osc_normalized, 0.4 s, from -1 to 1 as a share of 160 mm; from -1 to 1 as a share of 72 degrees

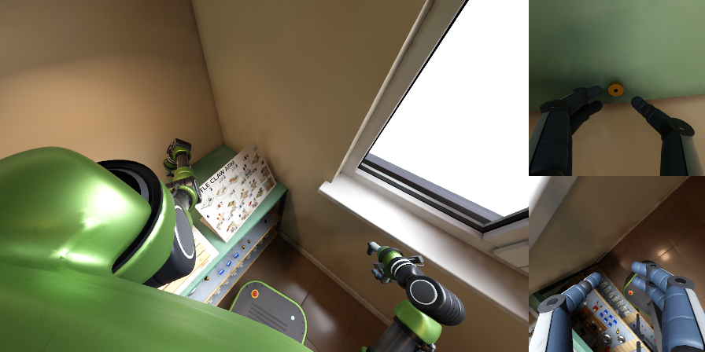R 400 -241 982, 26 -1 -97, -75 -63 -19, 41, tips 0 -30 145, 12 28 147, -12 29 147. L 437 777 845, 13 24 -96, -88 48 0, 40, tips 0 29 146, 12 -28 147, -12 -28 147. Base. Camera 99 37 1655, 54 28 -79, 46 -89 0

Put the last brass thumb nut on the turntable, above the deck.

[0.000, 0.000, 0.000, 0.000, 0.000, 0.000, 0.34, 0.000, 0.000, 0.000, 0.000, 0.000, 0.000, 0.000, 0.000, 0.000, 0.001, -0.005, -0.117, 0.001, -0.002, -0.003, 0.37, 0.000, 0.000, 0.000, 0.000, 0.000, 0.000, 0.000, 0.000, 0.000, 0.000, 0.000, 0.000]
